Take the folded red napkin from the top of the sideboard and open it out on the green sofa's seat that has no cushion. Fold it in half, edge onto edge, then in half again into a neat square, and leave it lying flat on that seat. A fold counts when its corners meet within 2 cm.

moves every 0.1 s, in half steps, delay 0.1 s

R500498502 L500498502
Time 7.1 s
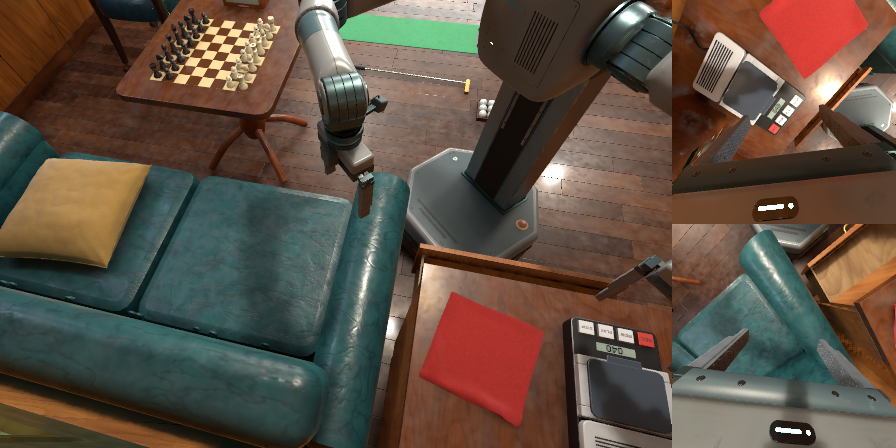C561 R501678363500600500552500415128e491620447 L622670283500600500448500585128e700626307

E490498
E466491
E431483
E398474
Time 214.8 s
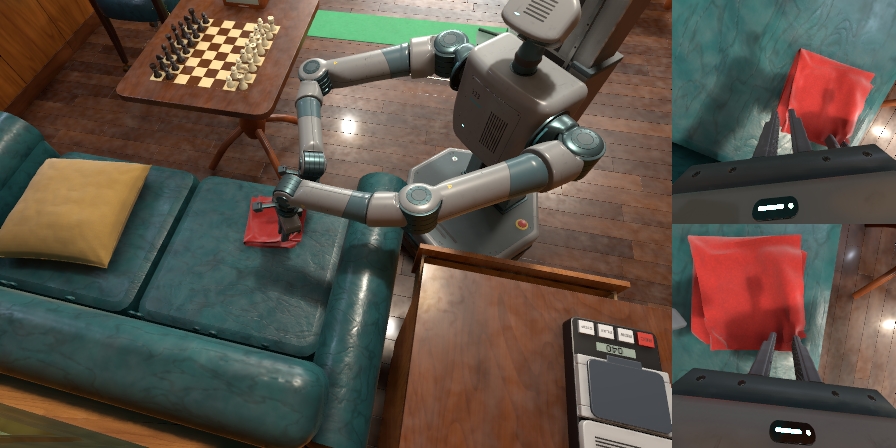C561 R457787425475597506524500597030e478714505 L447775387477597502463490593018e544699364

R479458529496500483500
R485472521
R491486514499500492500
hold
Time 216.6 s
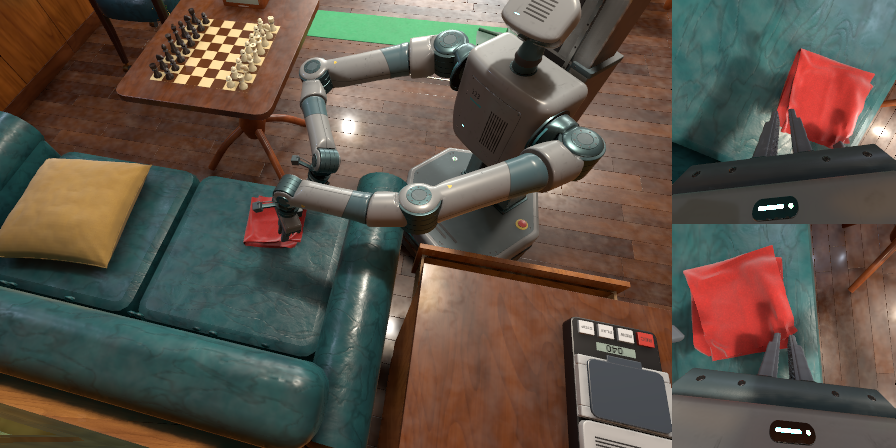C561 R460788427461592506543512589015e478718507 L447775387477597502463490593018e544699364

R504520498
R503514500
hold
hold
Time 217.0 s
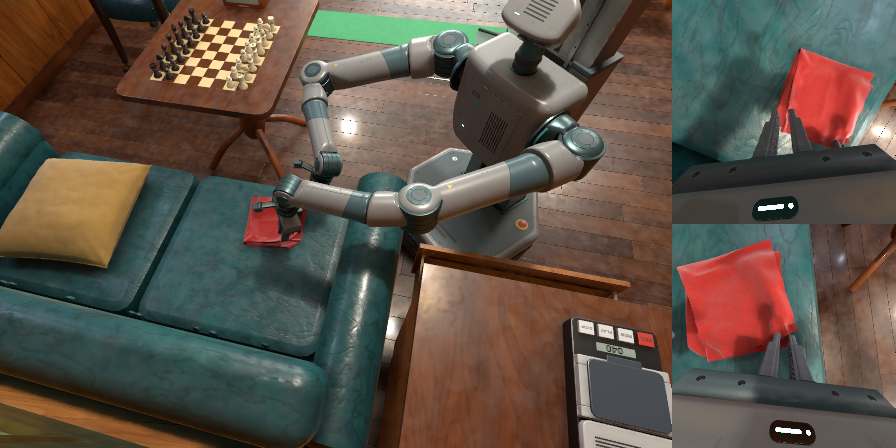C561 R461790427461592507543512589015e479719507 L447774387477597502463490593018e544699364

hold
hold
R503504500498500499494
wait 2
R500504500
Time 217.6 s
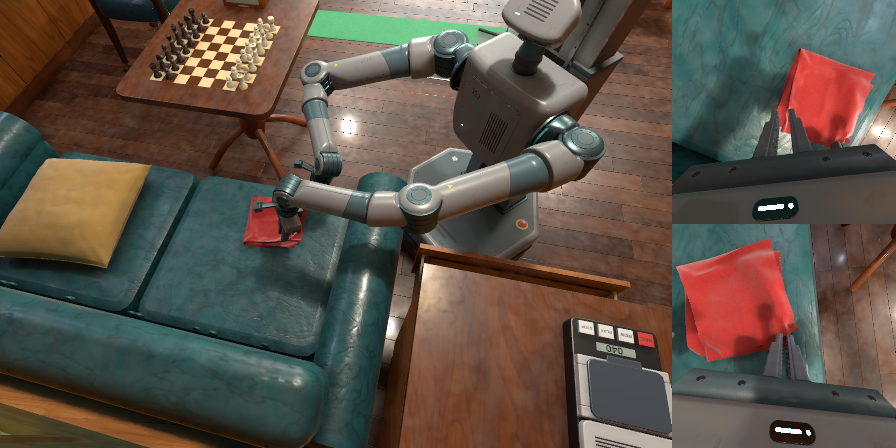C561 R461790427461592506543512589007e479719507 L447775387477597502463490593018e544699364

R500504500500500500497
hold
R500502500500500500506
hold
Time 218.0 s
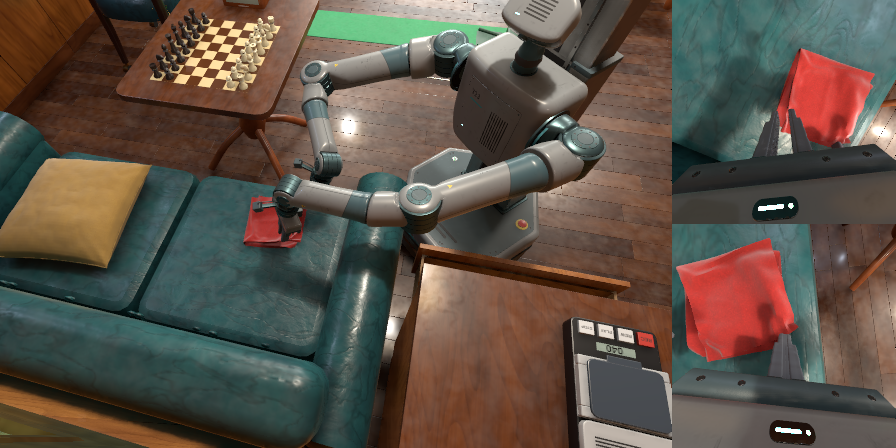C561 R461791427461592506544512589000e479720507 L447775387477597502463490593018e544699364

hold
R502504501
hold
hold
hold
L503498500
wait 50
R502500501
R502496501500500500511
R502490501
R502480501500500500513e497484497
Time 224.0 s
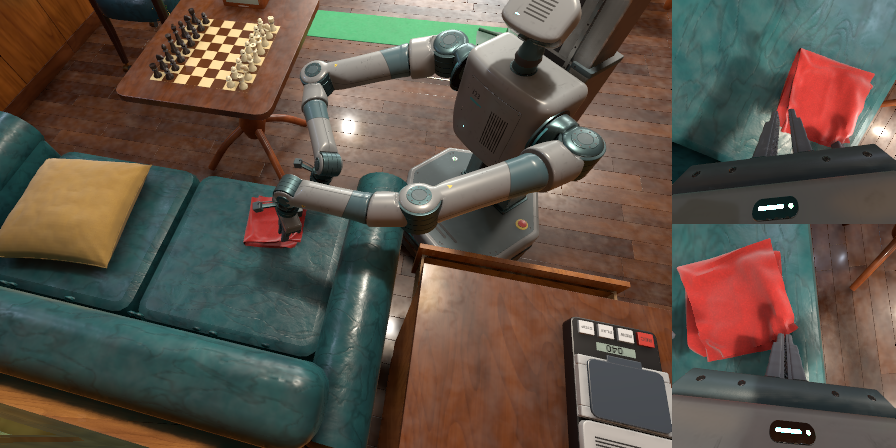C561 R461790427461592506544513589002e479719507 L447775387477597502463490593018e544699364

R499468502501498498500
R495460503502494494517
R489464504503488487500
R482470506504480480505
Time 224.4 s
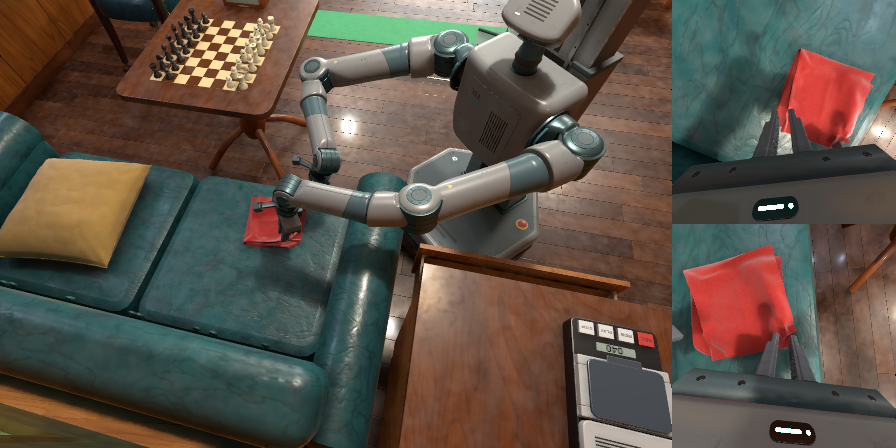C561 R460786428463593506541511590019e478715508 L447775387477597502463490593018e544699364

R476476507504474473500
R475480511505472468500
R478482508504474473500
R485486506503480477500
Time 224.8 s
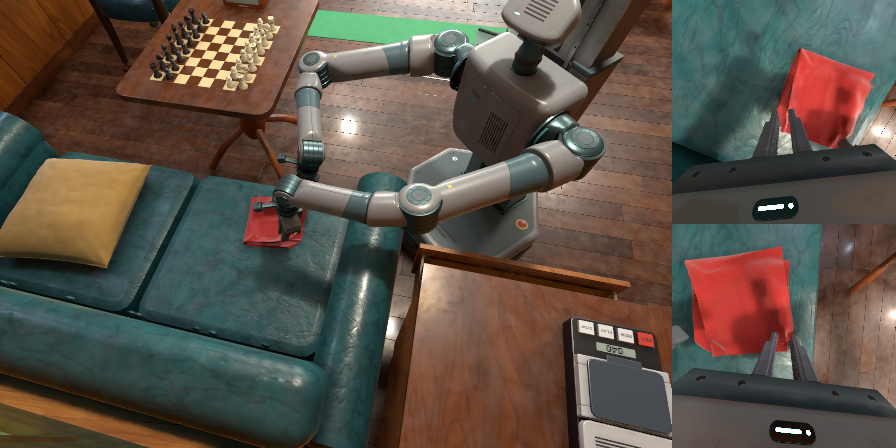C561 R456782429477597504529502596024e478712510 L447775387477597502463490593018e544699364

R492492504
R496494502501494493503
hold
hold
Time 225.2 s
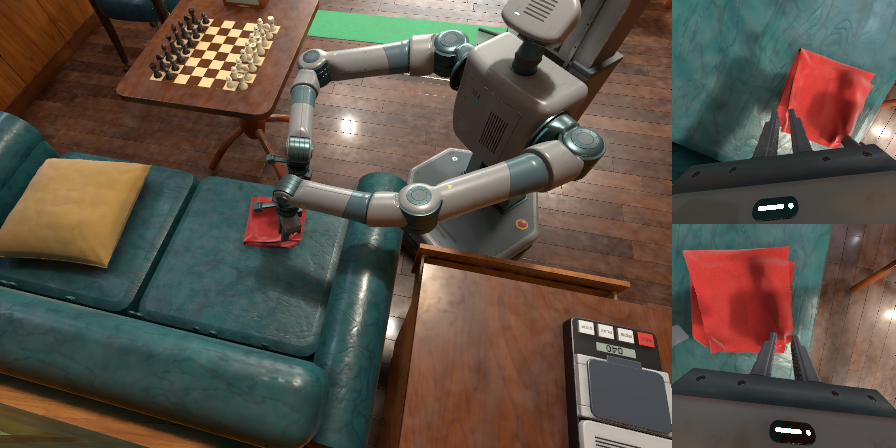C561 R455782429483599504524500597027e477711511 L447775387477597502463490593018e544699364

hold
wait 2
R505502497501504506497
R509506495500510510492
R516510493500520518500
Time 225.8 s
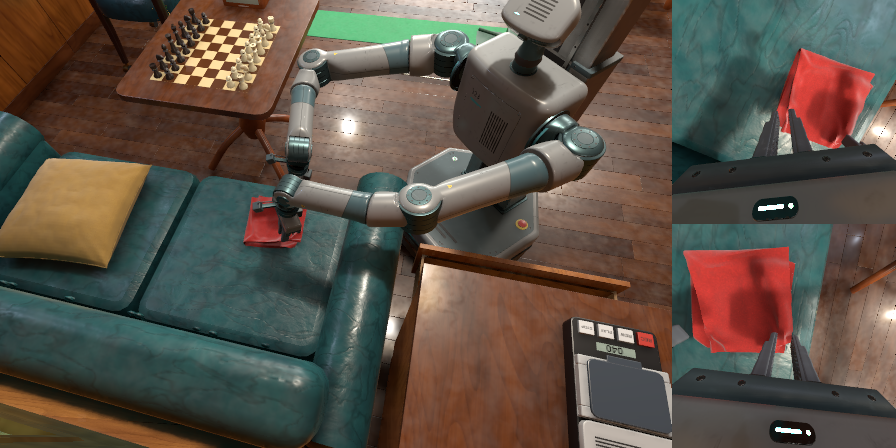C561 R455782429481598504526500597019e477711510 L447775387477597502463490593018e544699364

R522514492501526524497
R526518490500528526500
R525522489501526524500
R519524490500520516500
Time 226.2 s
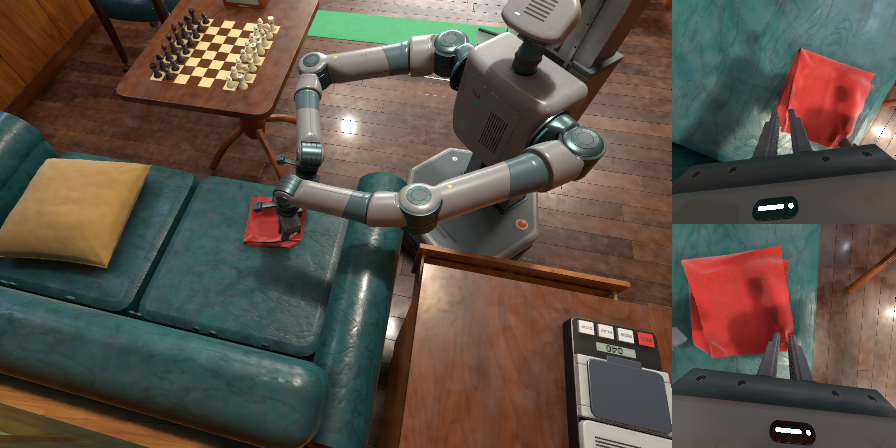C561 R458784428471596507537504593016e478714507 L447775387477597502463490593018e544699364

R515528491500512510500
R509528495
R506524499500502503500
R503516500
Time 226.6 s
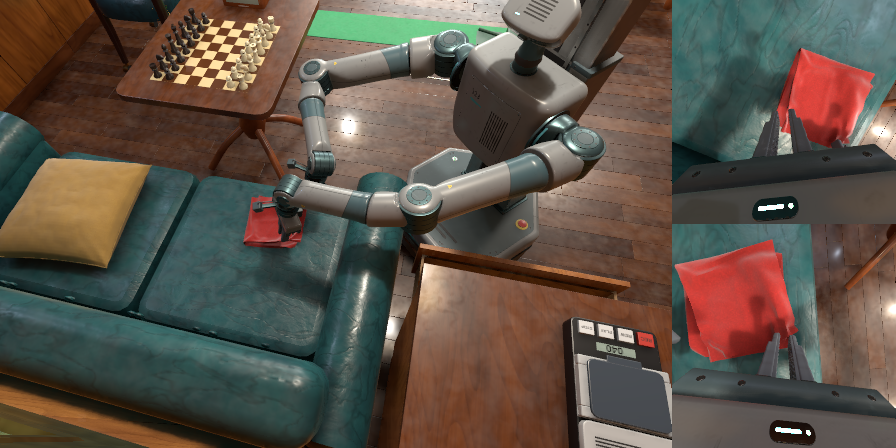C561 R460790427466594509544506590016e478717505 L447775387477597502463490593018e544699364

R503510500
R501506498
hold
hold
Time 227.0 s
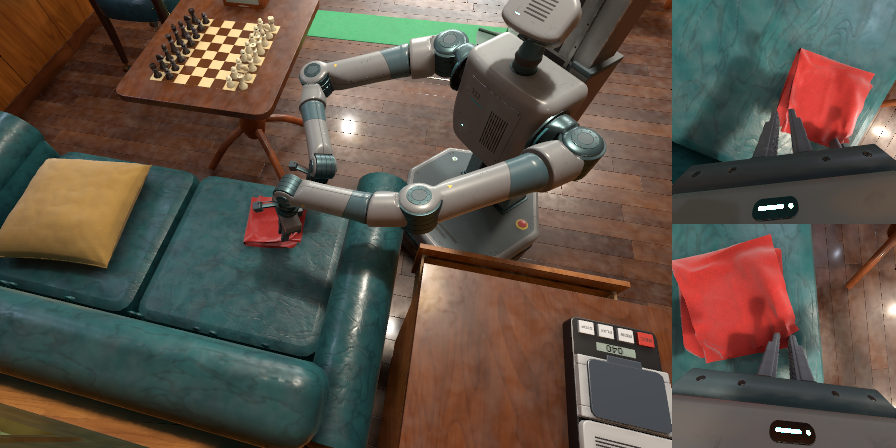C561 R460791427466594510544506590016e478718504 L447775387477597502463490593018e544699364

R503504500
R503506500500500500493
hold
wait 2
R502506501501500498497
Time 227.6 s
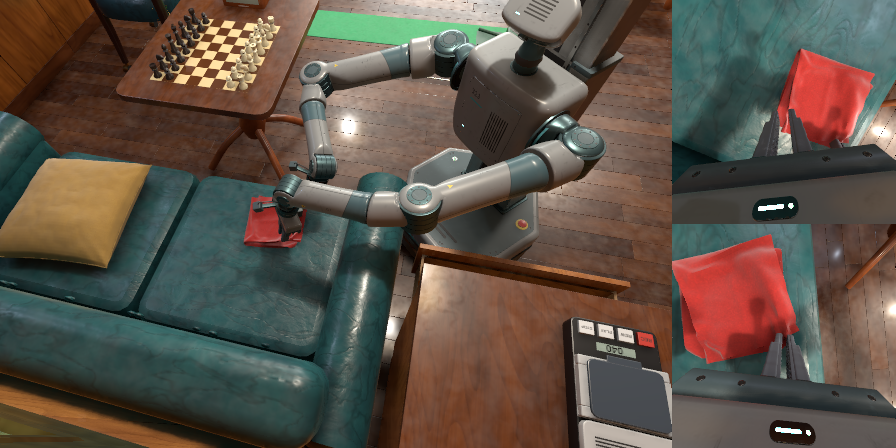C561 R460791427466593510544507590009e478718504 L447775387477597502463490593018e544699364

hold
hold
hold
hold
hold
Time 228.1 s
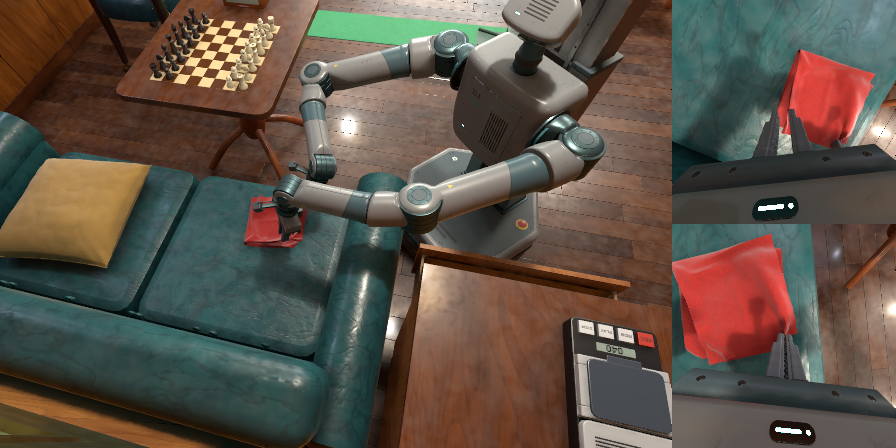C561 R460791427466594510544506590002e478718504 L447775387477597502463490593018e544699364

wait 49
R502502501
R502500501
R502496501
R502494501
hold
hold
R503496500
hold
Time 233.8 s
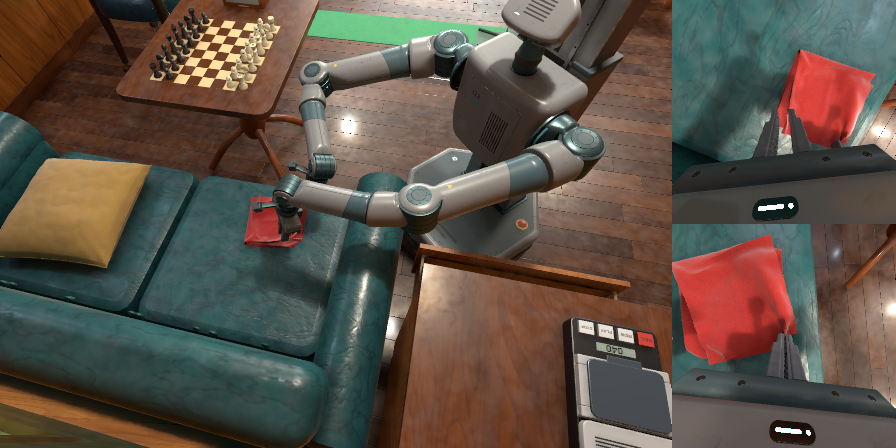C561 R460790427467594510544506590002e478718504 L447775387477597502463490593018e544699364

hold
R501494498500500500508
R500490500500500500511
R500478500500498500500
R497468503498496499504e496478505
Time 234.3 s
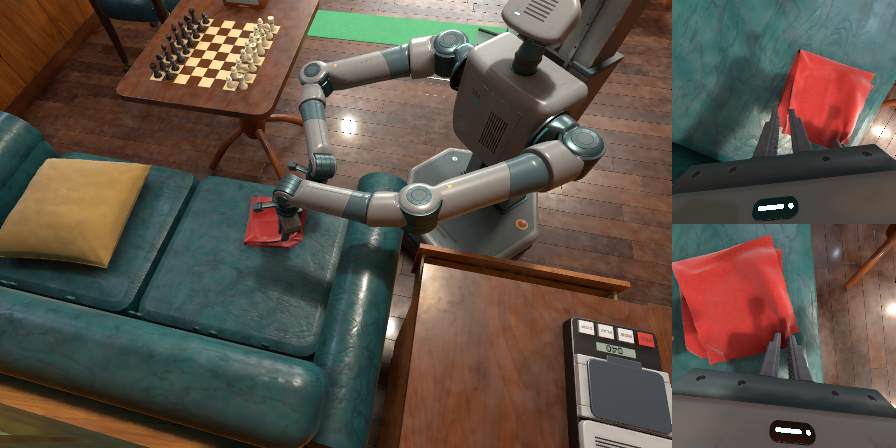C561 R460789427467594510544506590013e478717504 L447775387477597502463490593018e544699364

R493464505501490493500
R485466509499484486506
R478472511499476479500
R475476511499472476503
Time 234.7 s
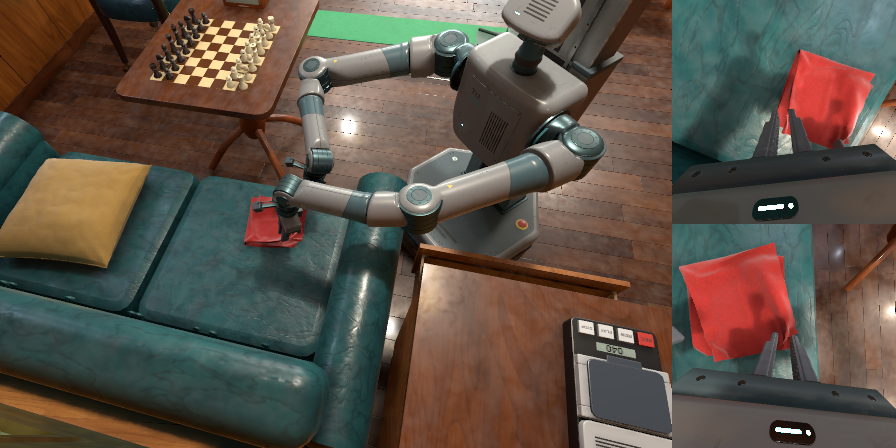C561 R458784428472596508537504593023e478713507 L447775387477597502463490593018e544699364

R478480511499472476500
R484484507500478482500
R491490505500486487500
hold
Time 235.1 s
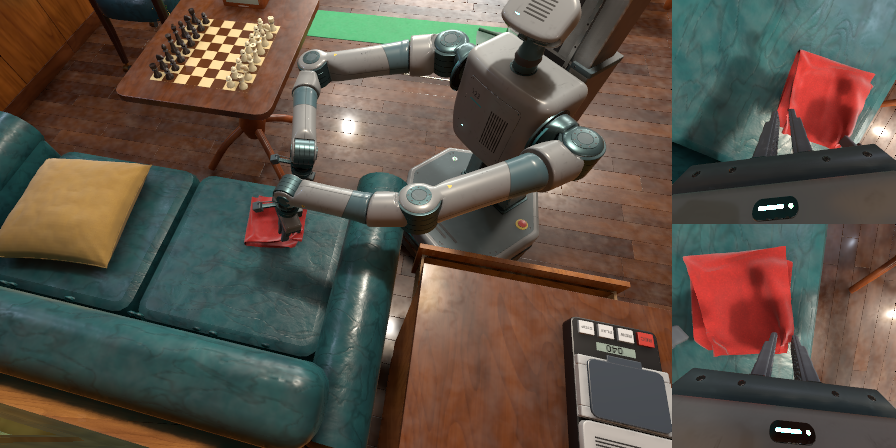C561 R455782429481598504526501597026e477711510 L447775387477597502463490593018e544699364

hold
hold
hold
R500506503495500503500
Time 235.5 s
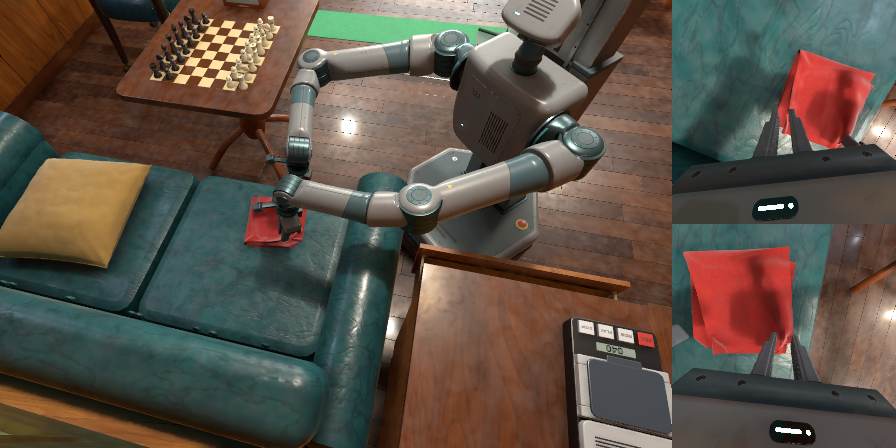C561 R455782429483598504524500597026e477711511 L447775387477597502463490593018e544699364

R501514506489500504496
R500526510482500506500
R498532512478500505500
R500532510481500505500
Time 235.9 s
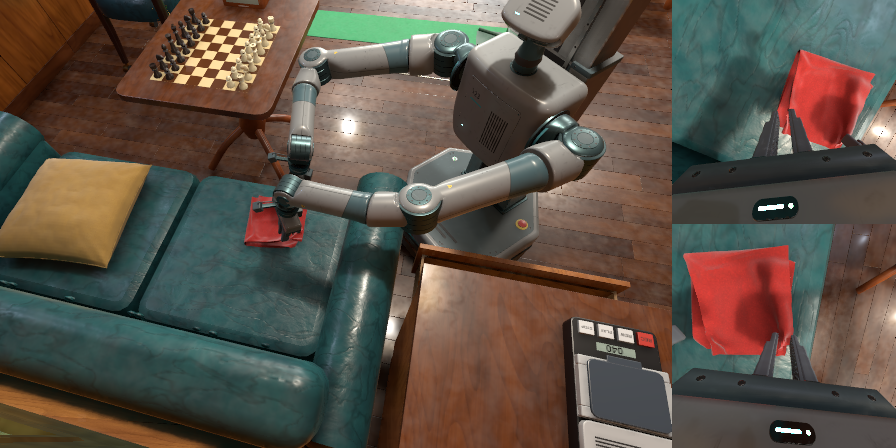C561 R454785431481598497524508597022e479713517 L447775387477597502463490593018e544699364

R499530507
R500522503493500502500
R502518501
hold
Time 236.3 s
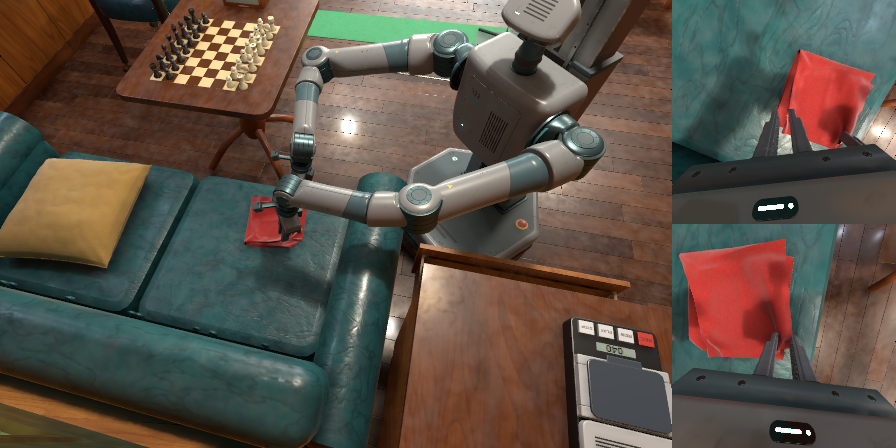C561 R454790431480597491524514596022e480716521 L447775387477597502463490593018e544699364

hold
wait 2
R500498500500500500490
hold
hold
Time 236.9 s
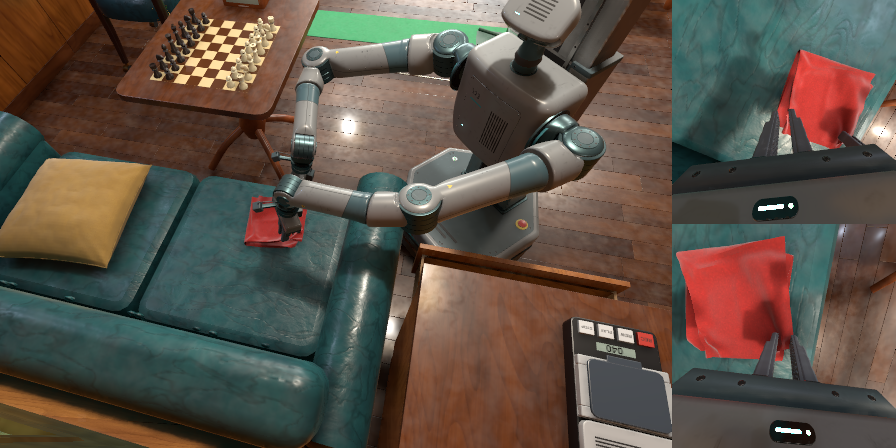C561 R454790431480597491524514596012e480717521 L447775387477597502463490593018e544699364

hold
R503496500500500500494
hold
R503498500500500500504
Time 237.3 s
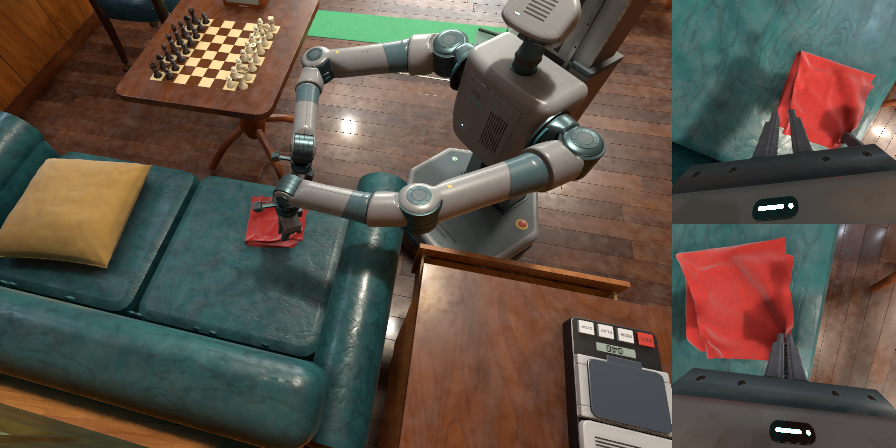C561 R454790431480597491524514596004e480717521 L447775387477597502463490593018e544699364

hold
R500498500500500500495
hold
hold
hold
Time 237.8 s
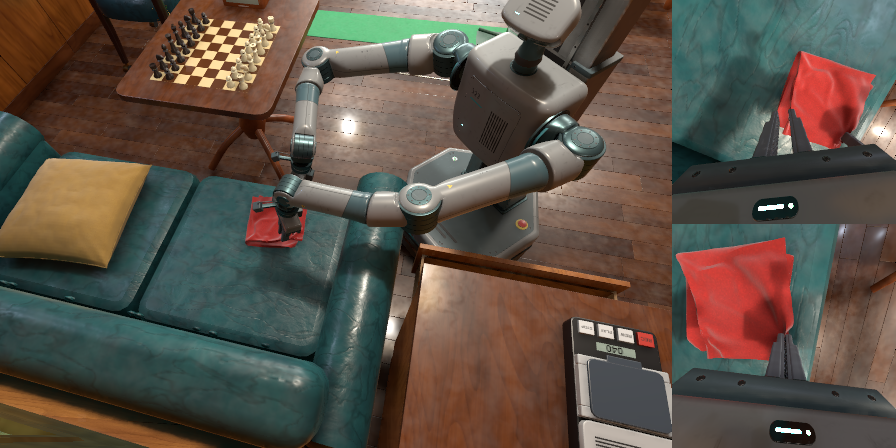C561 R454790431480597491524514596002e480716521 L447775387477597502463490593018e544699364

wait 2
R503496500
R501492498
R503486497
R502478494
R504474493
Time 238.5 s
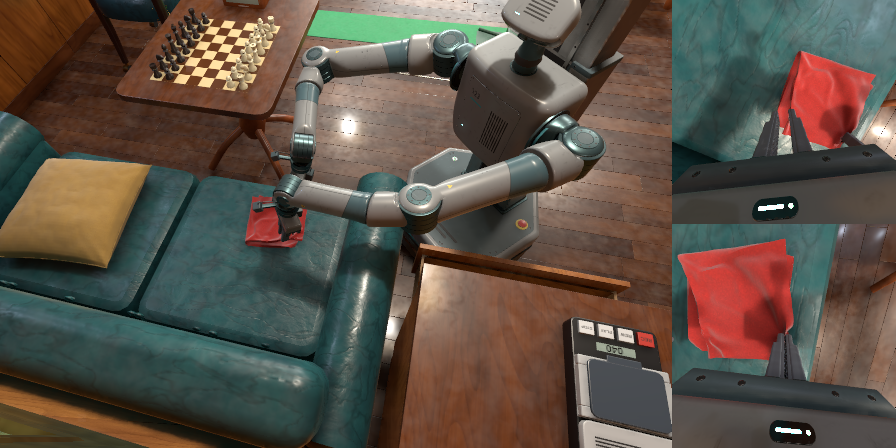C561 R454788431480598491524514596002e480716521 L447775387477597502463490593018e544699364

R502474494
R504482495
R503488497
hold
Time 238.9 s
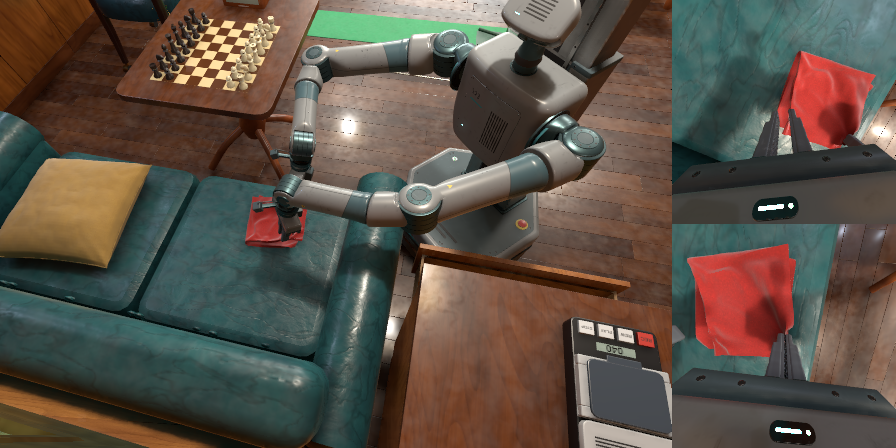C561 R454786430480598491524514596002e479715521 L447775387477597502463490593018e544699364

hold
hold
R506496499503500500500
R513496497508500499500
R521494497511500499500
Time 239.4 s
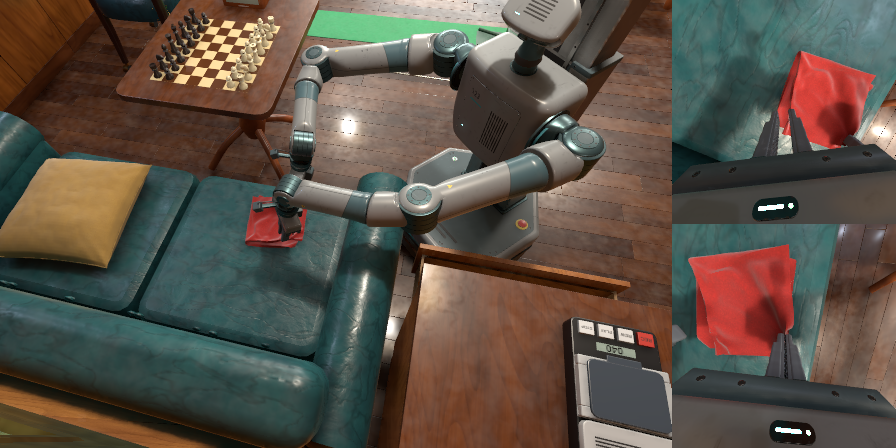C561 R455786430480598492524513596002e479714520 L447775387477597502463490593018e544699364

R526496493513500497500
R528500494
R526504493
R521510494503500500500
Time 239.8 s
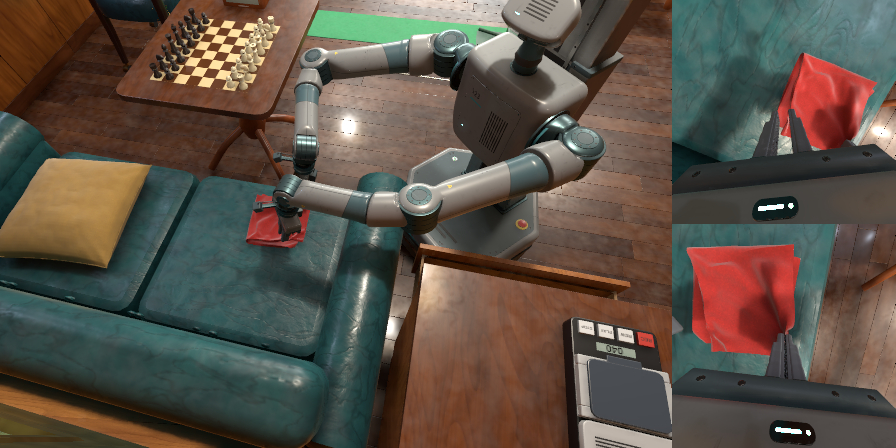C561 R459786429481598497524508597002e479714516 L447775387477597502463490593018e544699364

R514514493
R506516492
R500514490
R499510492
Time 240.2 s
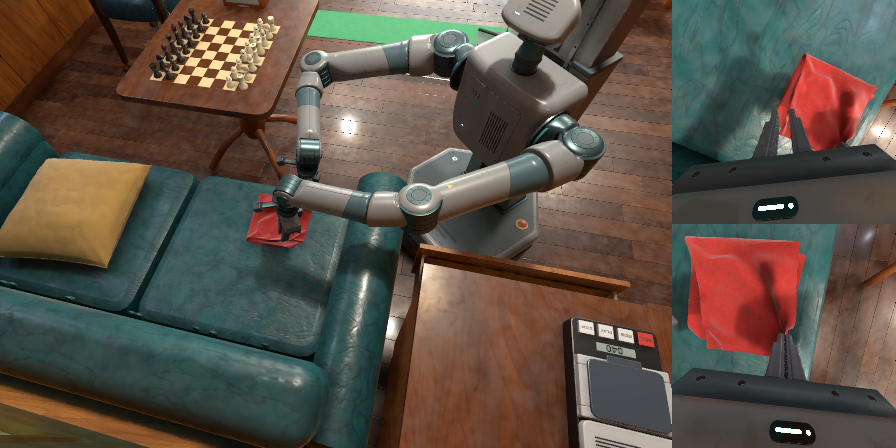C561 R460789428481598498524507597002e479716514 L447775387477597502463490593018e544699364

R499506492
hold
hold
hold
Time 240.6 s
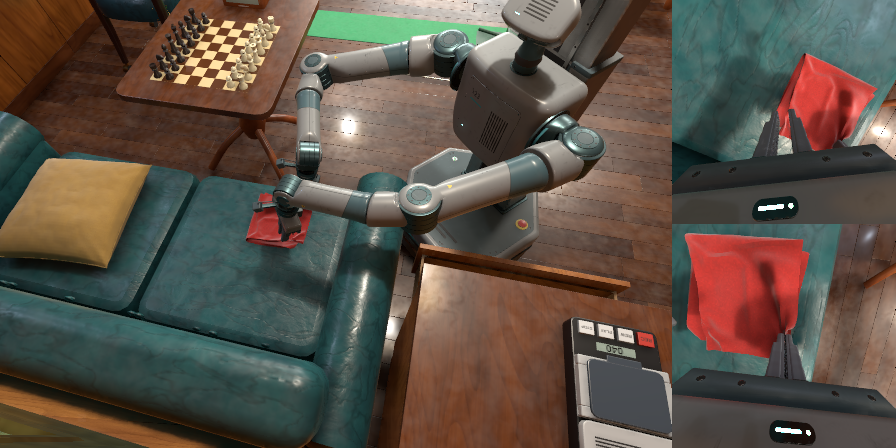C561 R460789427481598498524507597002e479716513 L447775387477597502463490593018e544699364

hold
R502498501494500501500 L509510502499494502503
R502496501490500502500 L515524504496488502506
R502494501483500504500 L521544507495482503500
R501494498483500504500e505500538 L524554509495482503500
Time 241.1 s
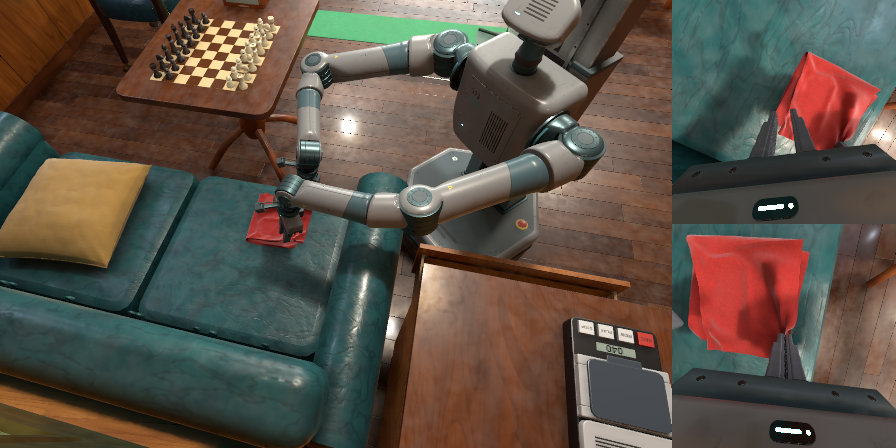C561 R460789427480598492524513596002e479717516 L449779388476597498458491590024e545700363

R500494500486500504500 L524552509497486503500
L519542508
L513524503
hold
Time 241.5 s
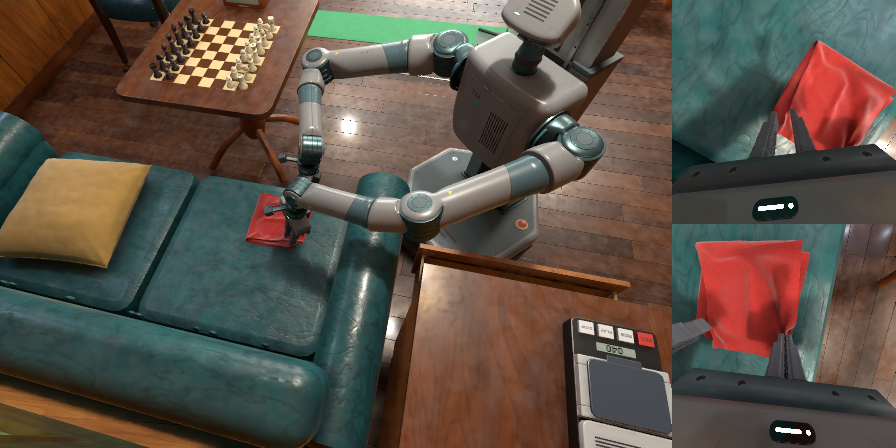C561 R460789427479597488524517596002e480717520 L452786389476597496454492588024e546703361

hold
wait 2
L502502501
L500508503500500500497
R503498500 L501514506
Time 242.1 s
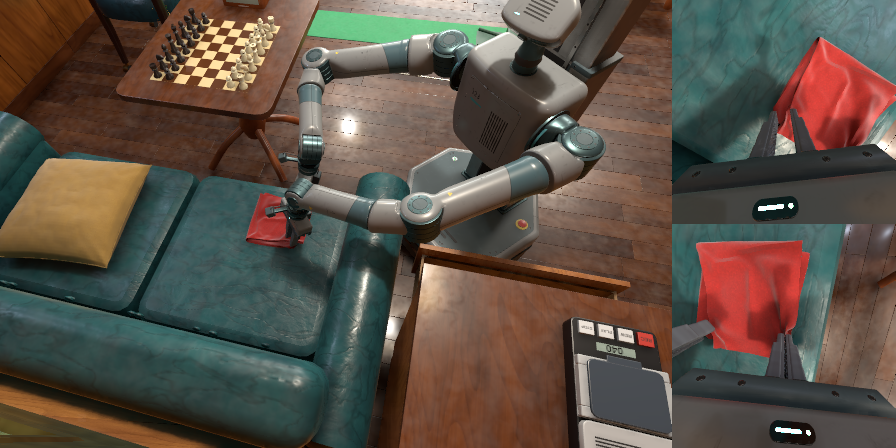C561 R460789427479597488524517596002e480716520 L452786389476597496454492588023e546704361

L501518506
L502516504
L500512503
L502506501
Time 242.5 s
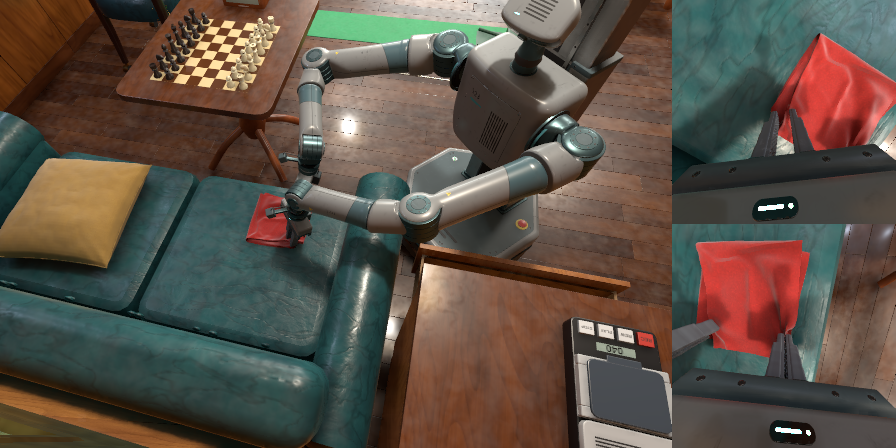C561 R460789427479597488524517596002e480717520 L452789390476597496454492588021e546706362

hold
hold
hold
L501498498500500500490
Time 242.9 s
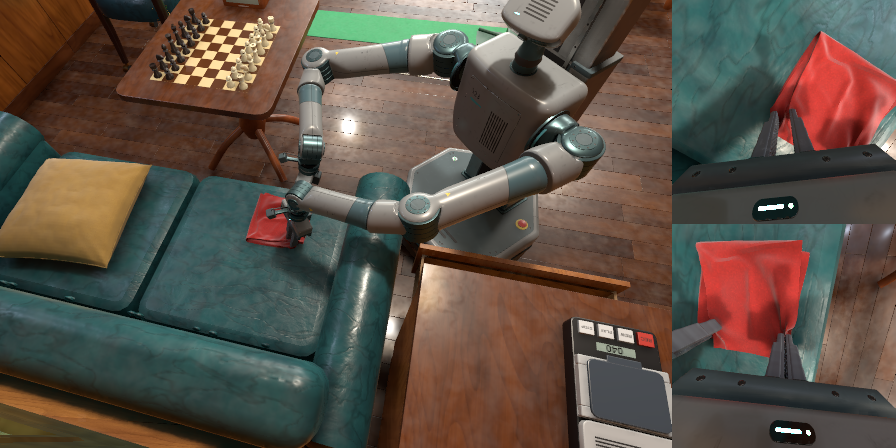C561 R460789427479597488524517596002e480717520 L451790390476597496454492588020e546706362

L501498498500500500490
hold
hold
L502498501500500500495
hold
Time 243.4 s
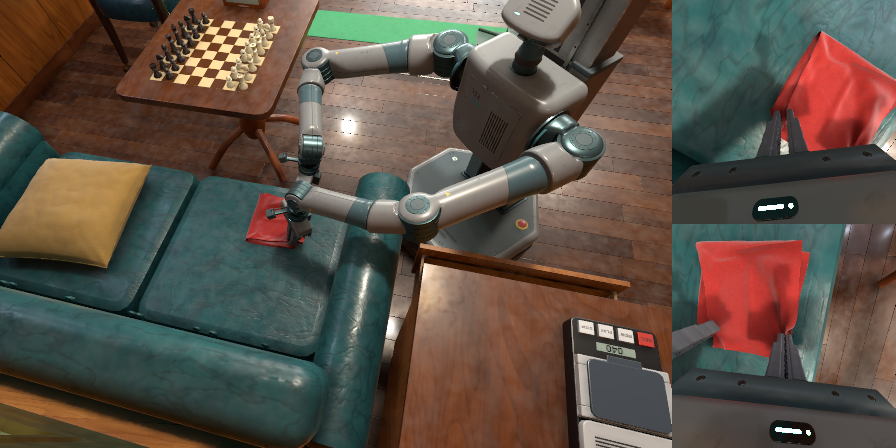C561 R460789427479597488524517596002e480717520 L451790390476597496454492588002e546706362

L503498500500500500495
hold
hold
hold
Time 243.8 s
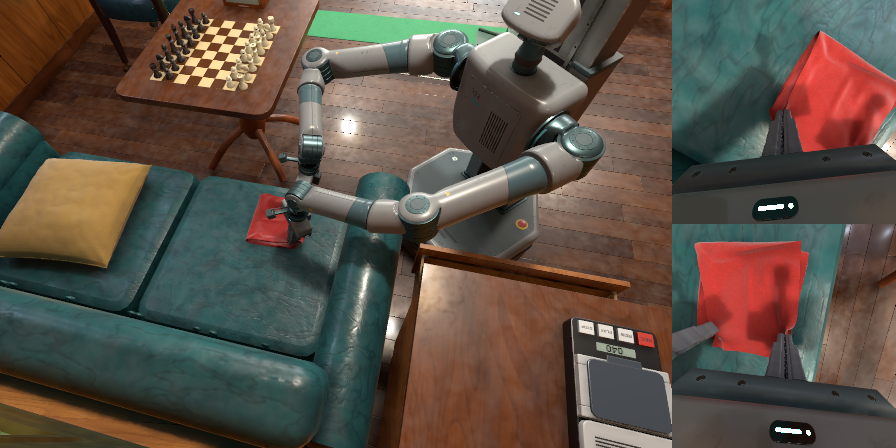C561 R460789427479597488524517596002e480717520 L451790390476597496454492588002e546706362

hold
L500492500
L497484500
L493476502
L487472503
L479478503
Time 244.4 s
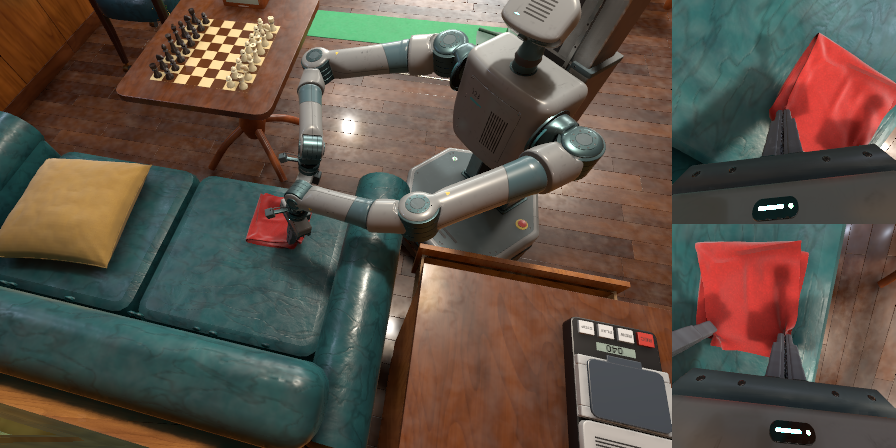C561 R460789427479597488524517596002e480717520 L451788390476597496454492588002e545705363

L473488504
L476500501
L483510499
L491514498
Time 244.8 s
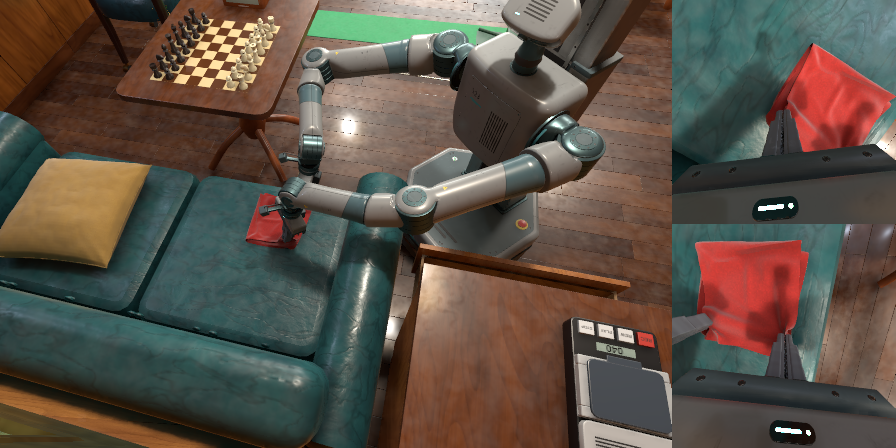C561 R460789427479597488524517596002e480717520 L447787391476597497454492588002e543706369

L496514499
hold
hold
hold
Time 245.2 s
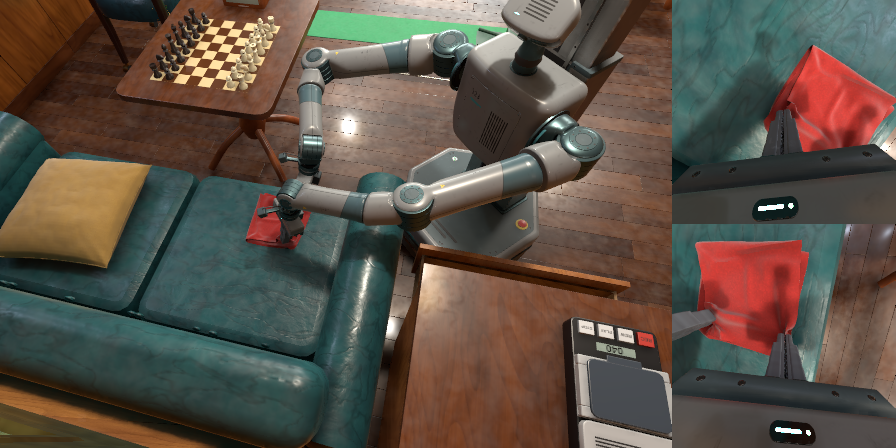C561 R460789427479597488524517596002e480717520 L445789391476597496454492588002e543708371

L504498498
hold
hold
hold
R502496501500500500510 L503498500498500506500
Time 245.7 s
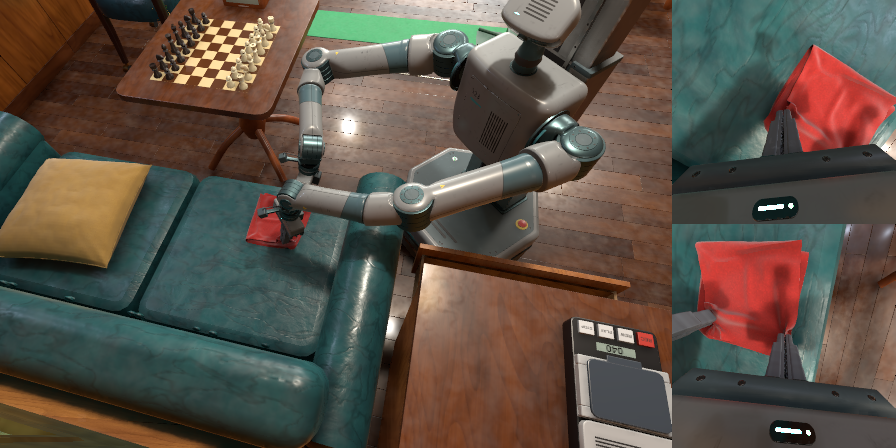C561 R460789427479597488524517596002e480717520 L446789390476597496454492588002e543708371

R502494501500500500512 L504498501497500510500e503492477
R502484501 L506502502493500518500
R503474500 L508504506495500522500
R502466501 L509506505496500520500
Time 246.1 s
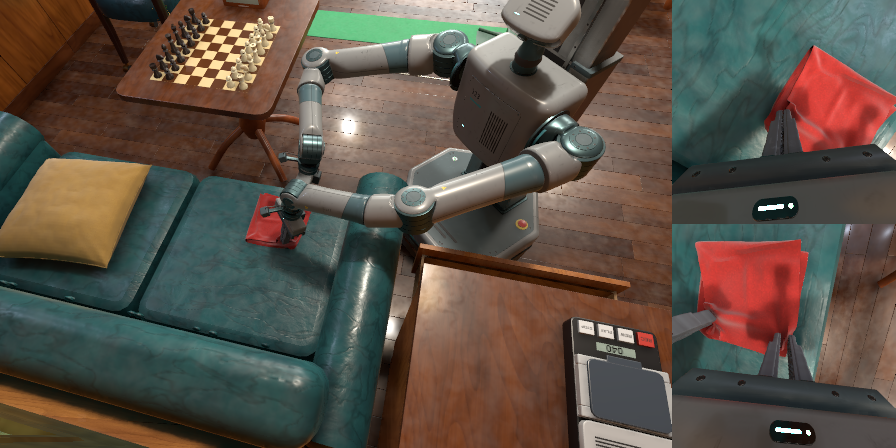C561 R460787427479597488524518596014e480716520 L446790391469595493454491588002e545706365

R499466502 L507504504499500517500
R480468502501500498500 L506502502
R456468503503500500495
R421462502506498499500 L504502501499500502500
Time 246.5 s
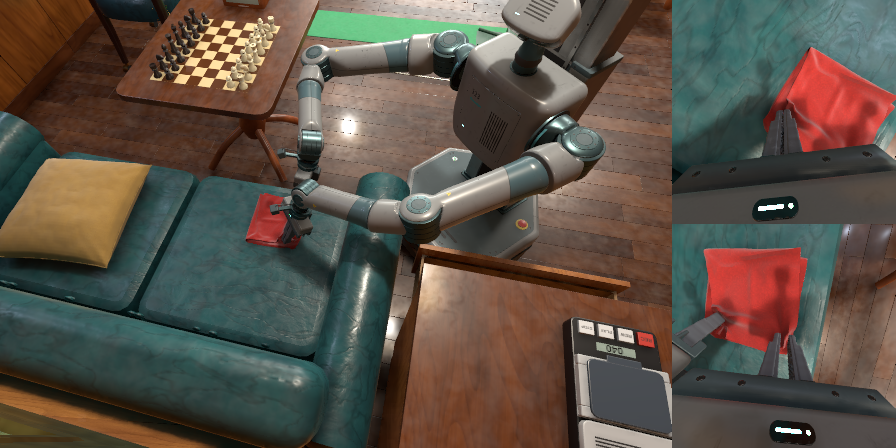C561 R459783428479597488524517596014e479714520 L447790391462592492455488588002e546705360

R395456502507496501493
R390462492510486500500
R397470480512476502500
R409482469513464503500
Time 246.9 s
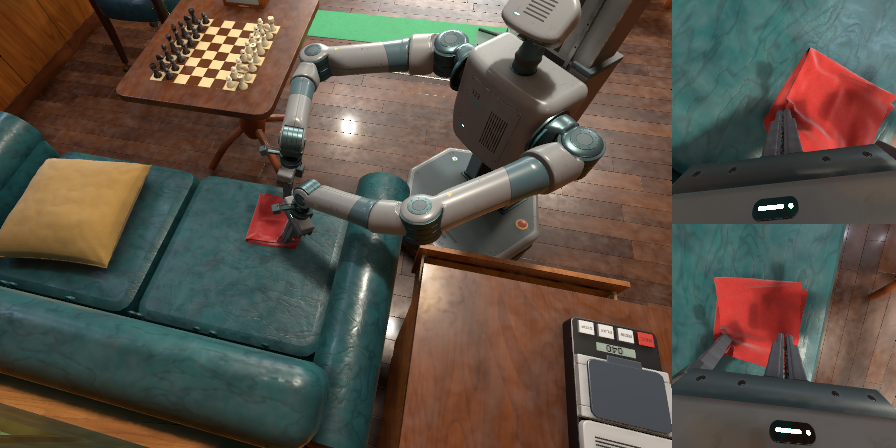C561 R443777428480598491520513597004e478710515 L447790391461592492455489588002e546705360

R417488460515456504495
R419490457516452506500
R423494452516452506500
R433498437512452507500
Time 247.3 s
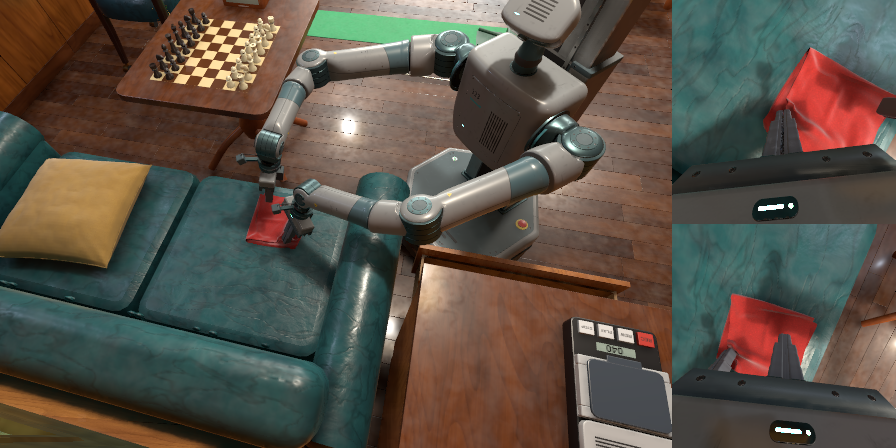C561 R429776422481598494497505600000e477707501 L447790391461592492455489588002e546705360

R444504420508450506500
R457512398504450508500
R466516387501450508500
R475516392498458509500
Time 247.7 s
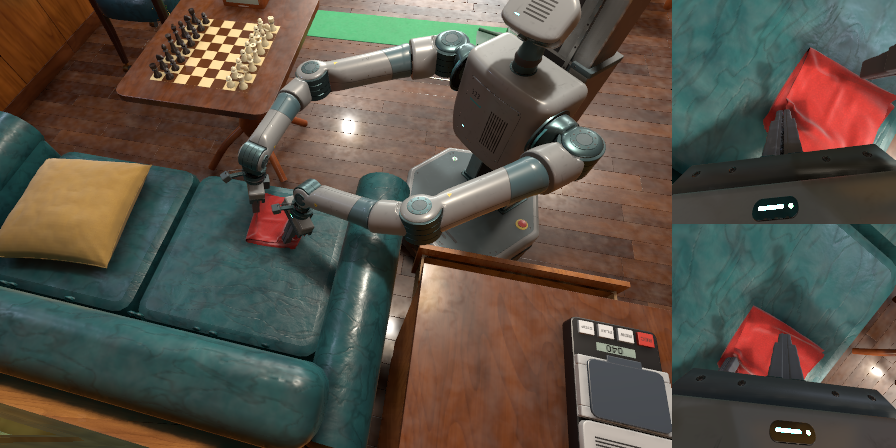C561 R419777407480598493467500595000e478707484 L447790391461592492455489588002e546705360

R484514412499466507500
R492508444498478506500
R497504469499488504500
R499500489
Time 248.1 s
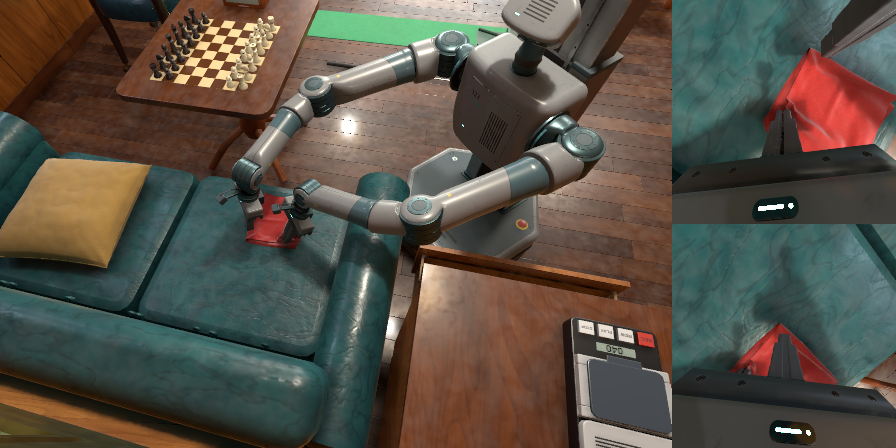C561 R417779396479597489454500589000e481708473 L447790391461592492455489588002e546705360

hold
hold
hold
R504506501
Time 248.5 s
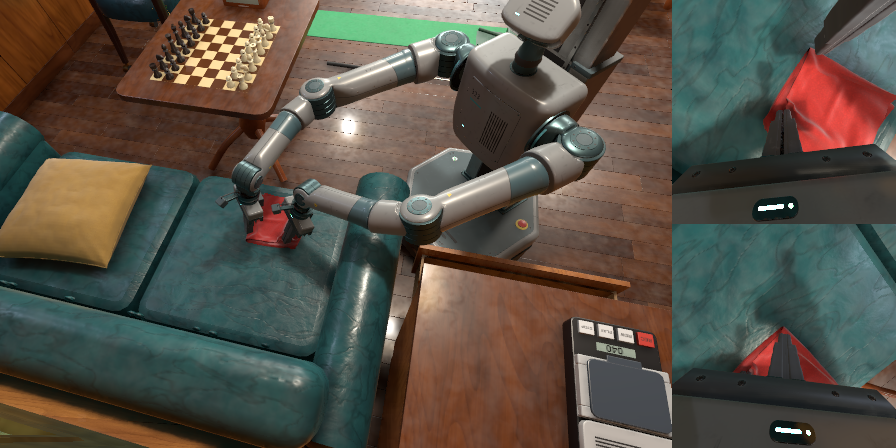C561 R417779395478597489453500588000e481708472 L447790391461592492455489588002e546705360

R507514501
R513528500
R516536500
R516538500
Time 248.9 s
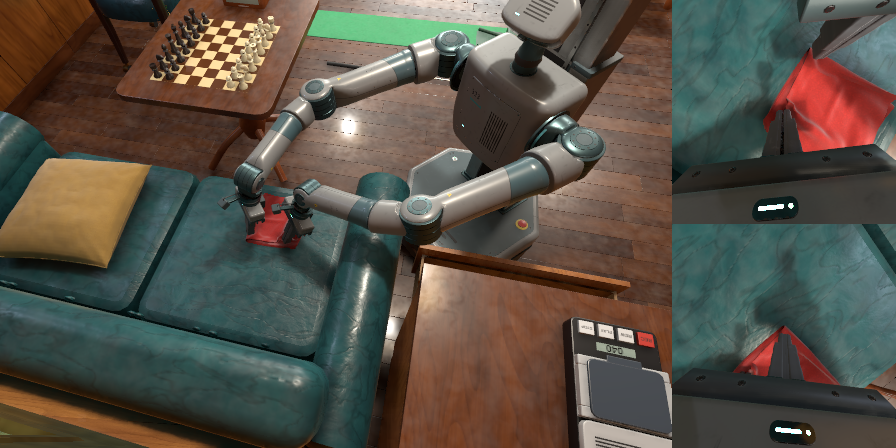C561 R418784395478597489453500588000e481710473 L447790391461592492455489588002e546705360

R511536499
R508532499
R506526499 L502504501
R503518500
